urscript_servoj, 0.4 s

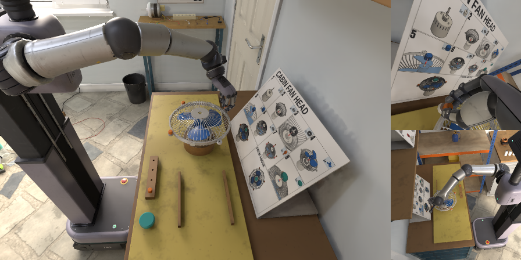R joints 108 0 45 59 93 72 -73, 634 -42 153, 0 0 -100, 63 -77 0, 6, tips 13 28 105, 20 47 106, 5 47 105, -8 35 48. Torso joints 846. Base. Camera 484 -657 630, 4 72 -69, 100 -5 1
servoj([1.8797, 0.0042, 0.7822, 1.0287, 1.6157, 1.2505, -1.2675])
rq_move(235)
set_thumb([0.013, 0.028, 0.105])
set_index([0.020, 0.047, 0.106])
set_middle([0.005, 0.047, 0.105])
set_ring([-0.008, 0.035, 0.048])
set_torso([0.846])
set_base([0.000, 0.000, 0.0000])

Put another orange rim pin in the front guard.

servoj([1.8676, -0.0004, 0.7793, 1.0187, 1.6130, 1.2456, -1.2664])
rq_move(255)
set_thumb([0.013, 0.035, 0.103])
set_index([0.019, 0.044, 0.105])
set_middle([0.005, 0.042, 0.103])
set_ring([-0.008, 0.035, 0.049])
